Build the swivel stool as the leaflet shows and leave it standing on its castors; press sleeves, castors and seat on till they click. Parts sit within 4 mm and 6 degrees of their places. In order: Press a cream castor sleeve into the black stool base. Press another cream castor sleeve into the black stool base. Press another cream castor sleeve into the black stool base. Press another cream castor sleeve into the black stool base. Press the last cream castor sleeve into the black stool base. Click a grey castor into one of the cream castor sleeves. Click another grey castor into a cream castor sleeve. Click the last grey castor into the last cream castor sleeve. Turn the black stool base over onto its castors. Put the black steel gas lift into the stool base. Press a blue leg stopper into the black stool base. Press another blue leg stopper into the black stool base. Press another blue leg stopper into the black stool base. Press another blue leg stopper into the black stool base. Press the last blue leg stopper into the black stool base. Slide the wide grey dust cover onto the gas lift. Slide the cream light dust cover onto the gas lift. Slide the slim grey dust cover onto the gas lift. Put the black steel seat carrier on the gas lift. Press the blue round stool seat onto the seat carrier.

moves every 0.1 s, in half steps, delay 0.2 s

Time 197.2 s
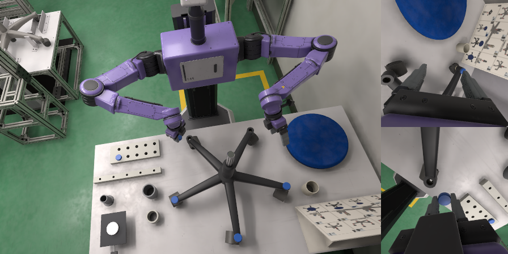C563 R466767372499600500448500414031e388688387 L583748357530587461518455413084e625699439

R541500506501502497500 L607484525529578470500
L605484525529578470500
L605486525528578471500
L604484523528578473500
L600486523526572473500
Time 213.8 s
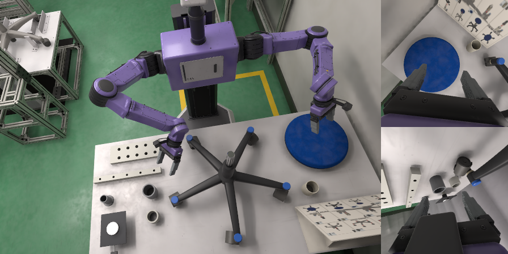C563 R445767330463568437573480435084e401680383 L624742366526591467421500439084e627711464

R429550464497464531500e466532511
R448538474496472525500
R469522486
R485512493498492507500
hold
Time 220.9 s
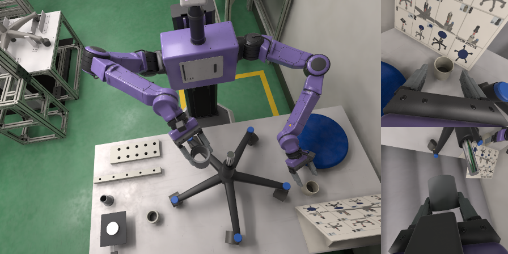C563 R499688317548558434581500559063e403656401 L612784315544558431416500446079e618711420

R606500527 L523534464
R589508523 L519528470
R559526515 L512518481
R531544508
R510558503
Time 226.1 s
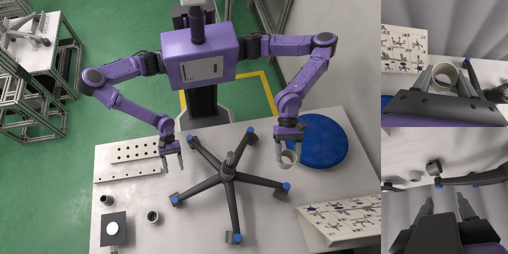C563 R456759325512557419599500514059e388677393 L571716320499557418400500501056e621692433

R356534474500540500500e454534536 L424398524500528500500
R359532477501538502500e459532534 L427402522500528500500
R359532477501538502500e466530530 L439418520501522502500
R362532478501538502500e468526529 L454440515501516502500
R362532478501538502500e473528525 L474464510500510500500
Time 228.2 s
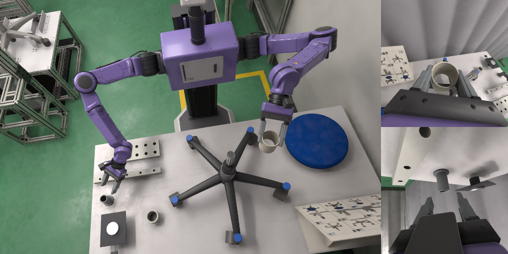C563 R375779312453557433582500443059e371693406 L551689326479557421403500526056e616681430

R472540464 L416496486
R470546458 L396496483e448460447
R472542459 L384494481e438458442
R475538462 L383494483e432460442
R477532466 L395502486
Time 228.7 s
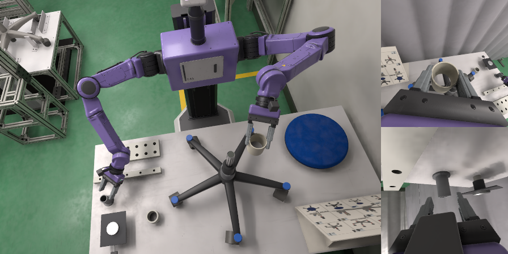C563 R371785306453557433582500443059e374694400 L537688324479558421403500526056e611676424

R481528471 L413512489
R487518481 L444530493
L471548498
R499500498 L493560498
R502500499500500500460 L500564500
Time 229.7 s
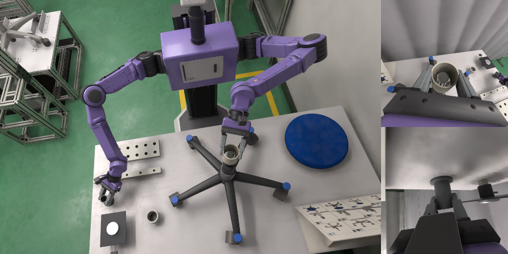C563 R367791299453557433582500443037e379698393 L518704321479557421403500526056e599673412

L498564501
L498562501e506526487
L498556501
L500548500
L500544500
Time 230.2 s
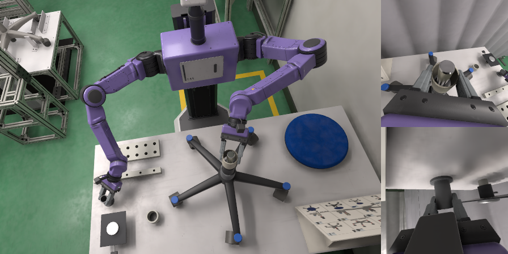C563 R367791299453557433582500443037e379698392 L518717321479557421403500526056e600676410

L500554500
L500566500
L500570500
L498564501e503532484
L498548501
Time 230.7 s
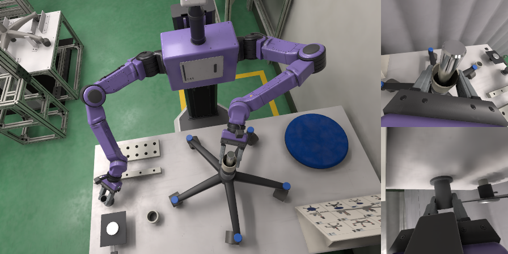C563 R367791299453557433582500443037e379698393 L518728321479557421403500526056e600681408

L500536500
L500522500
hold
hold
hold
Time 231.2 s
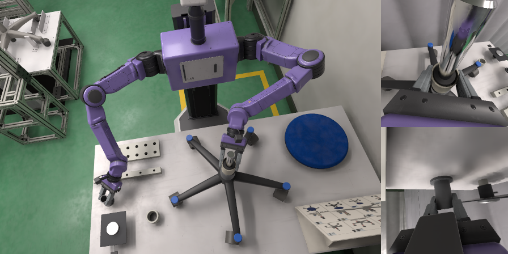C563 R367791299453557433582500443037e379698392 L518737321479557421403500526056e601686405

hold
R500478500 L500502500501500502500
R500454500 L500502500501500502523
R508428499500498500500e481464535
R522416501500494500500e478462540 L502500506
R553410504500484500500e477460547 L506490523
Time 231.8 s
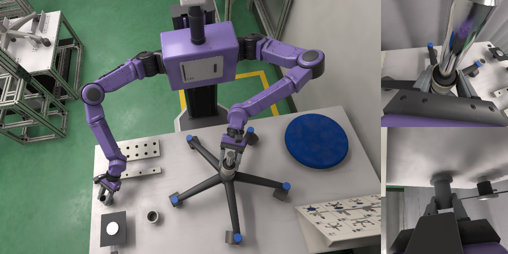C563 R367787300453557433582500443037e379696394 L518737321478557421403500526071e601686405

R584404508500476500500e481454547 L514478548
R610400511500468500500e487452545 L523470575
R626398513500464500500e494450541 L536464591500498500505
R633398513500460500500e500448536 L567474590507488502500
R637400513500460500500e507446531 L600486580513478501500
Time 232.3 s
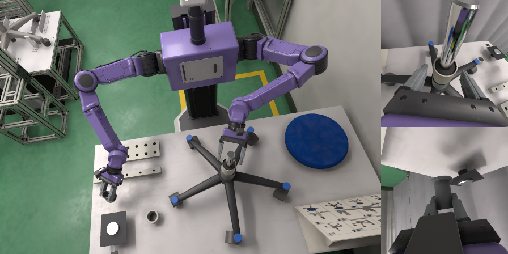C563 R383766301465558426590500457037e374686404 L521733331478557421403500526084e606685412

R637402513500460500500e512444527 L637504565520466503500
R637400513500460500500 L659514555525460504500
R637400513500460500500 L672520550527456505500
R637400513500460500500 L674522549527456505500
R631404516500460500500e538436516 L671522548527456505500
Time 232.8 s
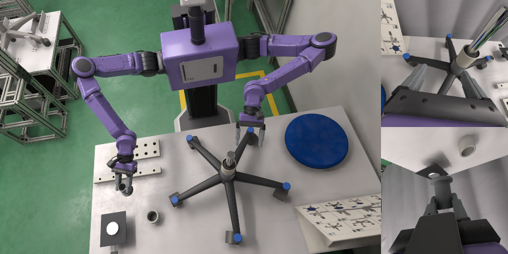C563 R408748304485558420598500481037e376677409 L544733344491565424400496508084e618687428

R623410515500462500500e538442516 L664522546527458505500
R616416515500464500500e540446515 L654520543527460503500
R612420514500466500500e545448513 L647518542525462504500
R610420515500468500500e548448514 L643518541525462504500
R609420513500468500500e543456512 L643518541523462504500
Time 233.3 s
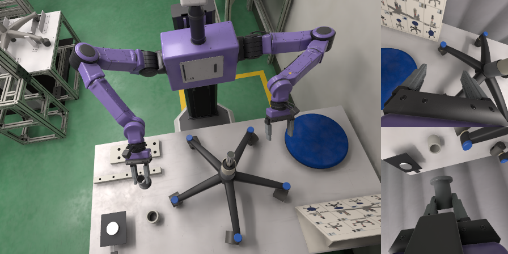C563 R434729307506558418600500508037e384664413 L577737353509577437403493478084e627700450

R609420513500468500500e522480502 L641518542522462502500
R610420515499468498500e498510488 L639516543522464502500
R608420516499468498500e480532473 L634516540522464502500
R605420514499468498500e480540463 L625514537520466503500
R604420515500468500500e496526461 L601512531518472502500
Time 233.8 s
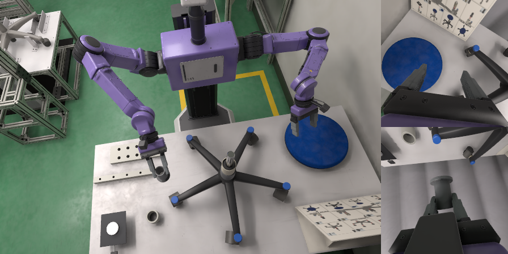C563 R457713310524558422595500530037e391657414 L606740362520586454412495453084e627711461

R605420514500468500500 L577508523513480501500
R604422517500468500500 L546504515509488501500
R600426517499470498500 L524502508
R582440515499474498500
R561454510499482498500
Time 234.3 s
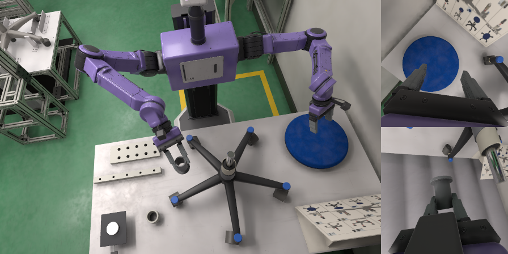C563 R478696313541558429587500550037e391660407 L623742367525591466420499440084e627714465

R534474505499488498500
R516486503
hold
hold
hold
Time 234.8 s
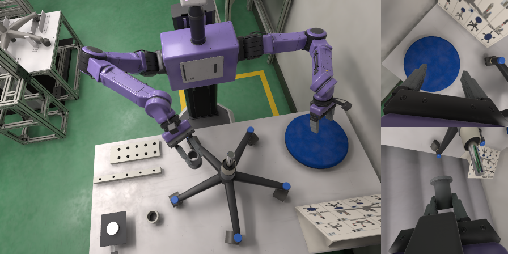C563 R488689314549557434580500559037e396659403 L624743367525591467421499439084e627714465

hold
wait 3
R524498506
R551498511
R585496518
R606496523
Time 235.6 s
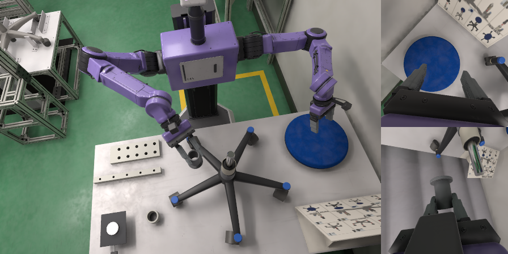C563 R491689315549557434580500559037e398658403 L623742367525591467421500439084e627714465

R618494525e593464487
R618496525e596470488
R606500523500500500500e588478491
R588508519e575484496
R556520513e551490498
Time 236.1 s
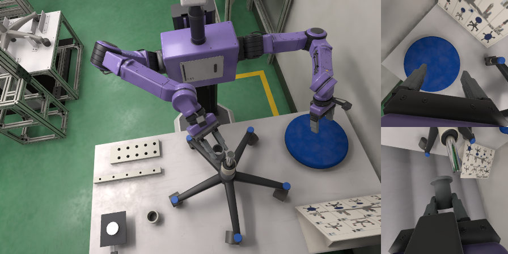C563 R511688319549558434581500559037e412652401 L624742367525591467421500439084e627714465

R529530509e527496499
R508538504
R498546501
R497564499
R498584501
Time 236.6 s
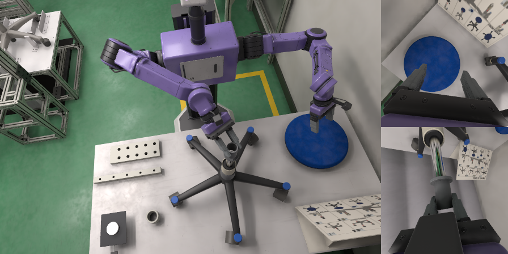C563 R521693321549557434581500559037e423650400 L624743367525591467421500439084e627714465

R500600500
R498604501e540496500
R498592501
R499576503
R498554501
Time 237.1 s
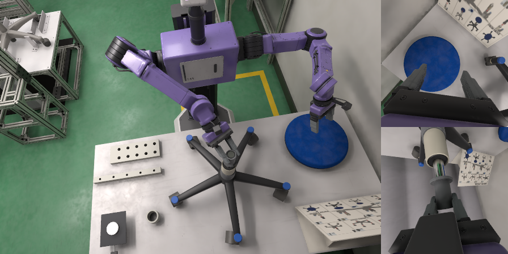C563 R521711321549557434581500559037e428649401 L624742367525591467421500439084e627714465

R498538501
R500522500
hold
hold
hold
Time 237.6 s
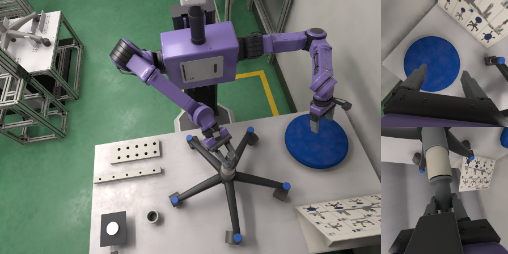C563 R521721321549557434581500559037e432650399 L624742367525591467421500439084e627714465

hold
hold
R500498500500500500522
hold
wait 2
R497498503
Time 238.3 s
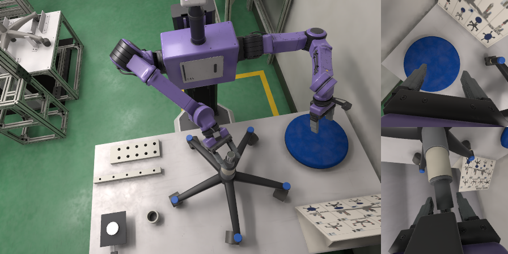C563 R521721321549557434581500559059e432650399 L624743367525591467421500439084e627714465

R484490521
R468482541
R451470563e441474549
R434466575502504499519e410484546
R407470571506512498500e376506535 L498498501
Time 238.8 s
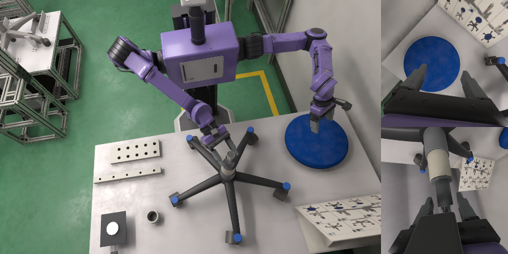C563 R517718326549557434581500559059e427648403 L624743367525591467421499439084e627714465

R378482558510522498500e351532523
R348492539514534497500e333560517
R329500529518540498500e329588516
R321504523520546497500e330614518
R319506524520546497500e341636525
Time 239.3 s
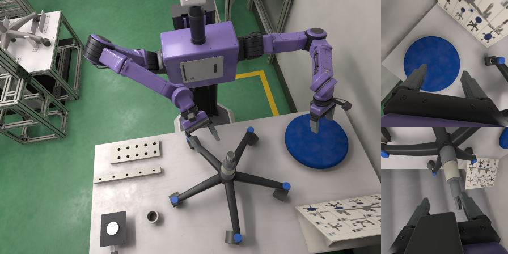C563 R496714337541560431587496548078e405651408 L624743367525591467421499439084e627714465

R318506522520546497500e356656532
R317506523518544498500e377668541
R315506523518542498500e398668559
R315506523516540498500e425660568
R317506525516538498500
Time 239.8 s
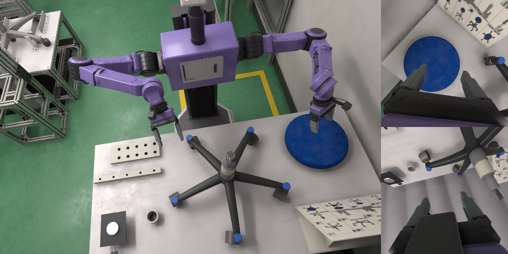C563 R459715342522568430597488519078e373679413 L623742367525591467421499439084e627714465

R317504525515536499500
R317504525515534499500
R317504525515534499500
R317504525515534499500
R317504525515532499500e509574552
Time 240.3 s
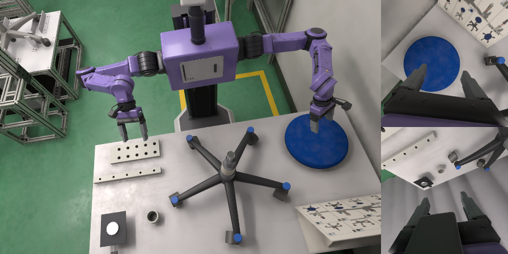C563 R422715347506574433599485493078e361711428 L623742367525591467421499439084e627714465

R318504526516532498500
R318504526516532498500
R318504526515534499500
R318506526515534499500
R319510528515534499500
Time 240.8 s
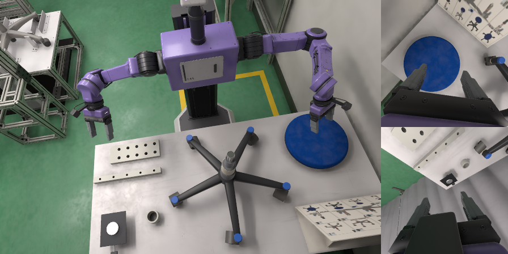C563 R385716352494580441594485470078e362728439 L623742367525591467421499439084e627714465

R321518528515534499500
R331530526515532499500e501502519
R341546526513532500500e502504512
R358560525513530500500
R370574522512530498500
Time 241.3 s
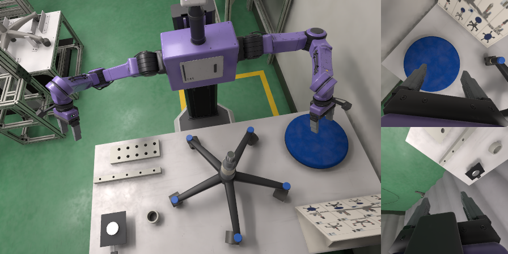C563 R350719357483586451585487449078e363730443 L623742367525591467421499439084e627714465

R382586520512528498500
R390594519510528498500
R394600520511528500500
R398602518511528500500e508520497
R399602520511528500500e504514492
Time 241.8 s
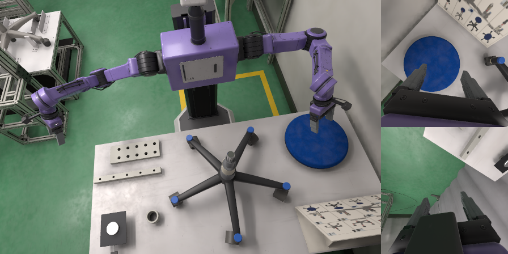C563 R324735361477590462573490432078e364733445 L623742367525591467421499439084e627714465

R401604520510526498500e501508487
R401604520510526498500e494488489
R401602520510526498500e489472487
R403598519511526500500
R408592517509524501500
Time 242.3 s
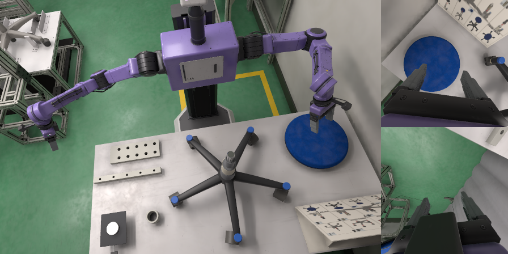C563 R304755364472593474558495419078e364735443 L623742367525591467421499439084e627714465

R425574515507520502500
R443554513504514500500
R467530508503508501500
hold
R494504502501502502500
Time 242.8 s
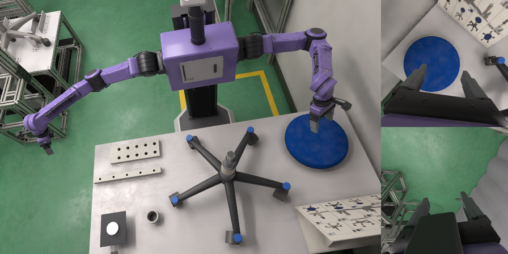C563 R289772367470594484546499411078e362728438 L623742367525591467421500439084e627714465

hold
hold
hold
B500500503
B500500512
B500500526
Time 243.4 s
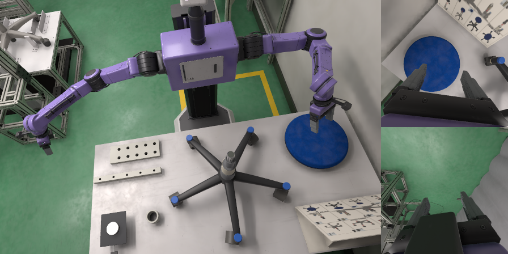C563 R287773368470594485545500411078e362726437 L623742367525591467421500439084e627714465

R501498497 L503500501 B500500541
R503498497 B500500553
R503498497 L503500503 B500500563
R503500497 L501500504500498500500 B500500571
L501500504 B500500578
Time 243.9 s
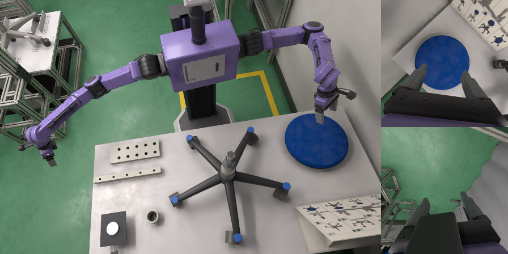C563 R298773347471594482554500416078e365726424 L633742381528591469427500431084e626714478

B500500581
R502498499 B500500582
B500500579
B500500575
B499500567
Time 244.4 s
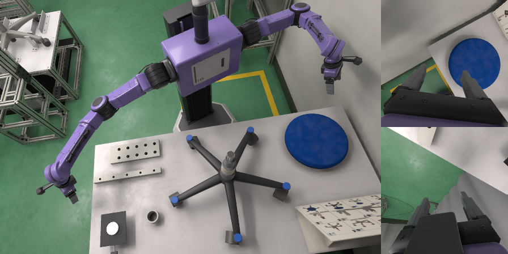C563 R337773300477594475574500433078e381726391 L651742422536591478449500414084e618715514

B499500558
R498500501 L499500498 B500500546
R496500501 B500500534
L500500496 B500500519
R496502501
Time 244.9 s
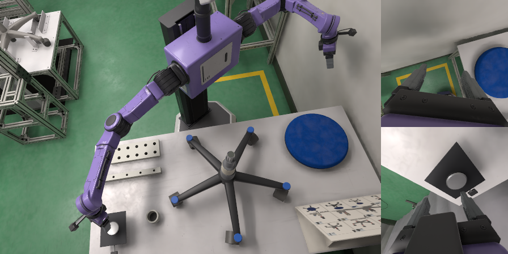C563 R378773270483594470587500451078e401726369 L656742459539591487469499405084e604715541

R494502502 L499498496500502500500
hold
R498500501 L499500498
hold
hold
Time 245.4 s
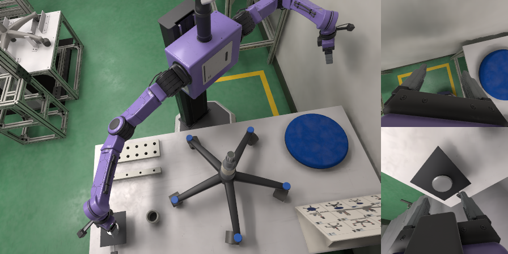C563 R384773266484594470589500454078e404726366 L656742463540591488472500404084e602714544

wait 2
R501520502500502500500
R501540502500504500500
R500554504500506500500
R499554503
R499548503
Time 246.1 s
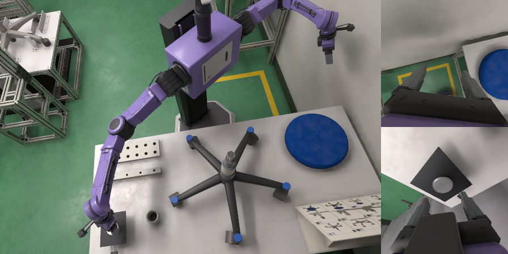C563 R384775267484594470588500453078e404727366 L656742463540591488471500404084e602714544

R501540502
R500524500
R500512500
hold
hold
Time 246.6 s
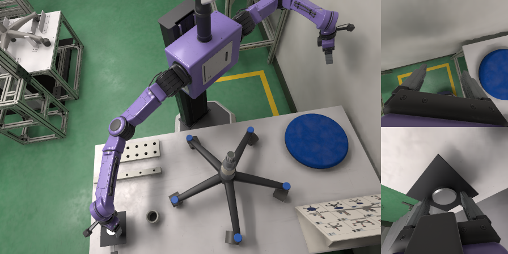C563 R384785267483594470588500452078e404728366 L656742463540591488471500404084e602714544

R500500500500500500460
R500500500500500500460
R500500500500500500460
R500500500500500500490
R500500500500500500490
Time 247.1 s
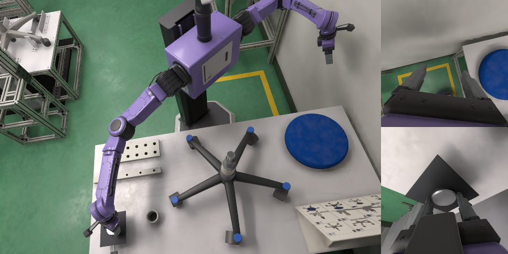C563 R384785267483594470588500452059e404728366 L656742463540591488471500404084e602714544

R500500500500500500490
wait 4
R500476500 L492514479492502503494
R500452500e499500503 L486530456484502508500
R500424500 L474554422471504515500
R505408502 L466570402460506519500
R524404508498492501500 L456580382449506523500
R550404516498484501500 L449582372441506524500
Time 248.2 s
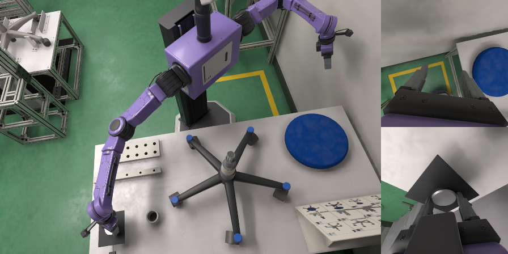C563 R384779267484594471588500452059e404727366 L654748455535591479471489405078e603713544

R582396525500472500500 L443580368435506526500
R604392534500464500500e491516521 L440574371431504526500
R619386539500460500500e494510513 L440564384428502524500
R622390542498458501500 L440552401428500524500
R624390542497458499500 L440540418427496522500
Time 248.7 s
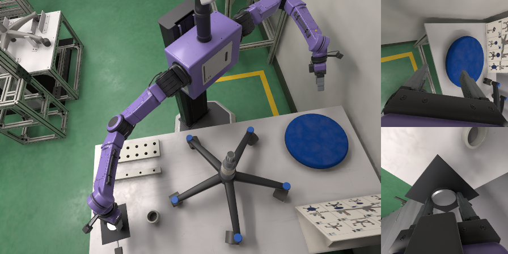C563 R397759271488594468594500466059e402728369 L643764429519579442473447419078e606711540

R624390542499456498500 L442530434425494523500
R624390542499456498500 L444522452427490522500
R624390542500456500500 L451514471430488524500
R617396540500460500500 L460508491436484523500
R610402538500462500500 L468508505442484521500
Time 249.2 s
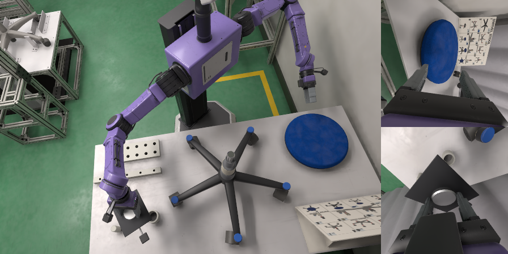C563 R422738279499594466600500495059e401726370 L631771413511544411487412455078e608710536

R603408537500464500500 L477524513455486517500
R601410537498464501500 L485546512470490511500
R601412537497466499500 L492556507
R602412535499466498500 L497554503492498503500
R600412536499466498500 L499536503
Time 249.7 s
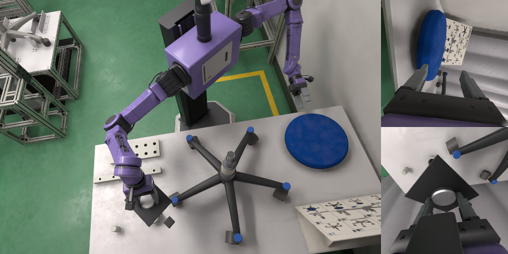C563 R443720287507594467598500521059e403717364 L626776413516514402501401486078e612711530

R600410536500466500500
R599410538498464501500
R599410538499466498500
R597412537499466498500
R592418535499468498500
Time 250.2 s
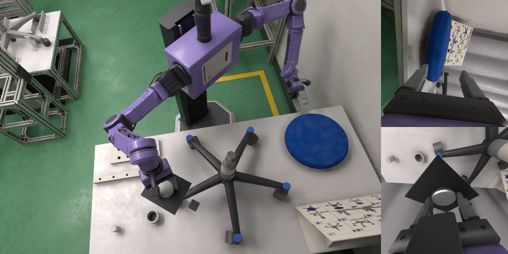C563 R466701294515594470589500546059e411703356 L625782414517512402502401488078e616712523

R575432530497474499500
R556448524497480499500
R531468514
R514482508
hold
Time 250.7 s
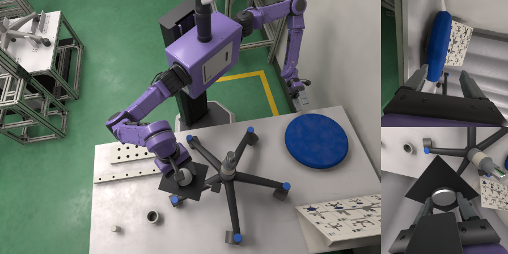C563 R480689300521594473580500561059e418693353 L626782414517512402502401488078e616712523

R501494502500500500500
hold
hold
hold
hold
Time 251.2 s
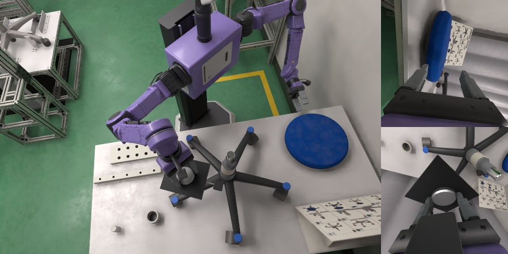C563 R481688300521594473579500562059e419692353 L625782414517512402502401488078e616712523

hold
R523494515
R548494527499500498500
R580492543
R600490551
R610490555497500499500
R611490557
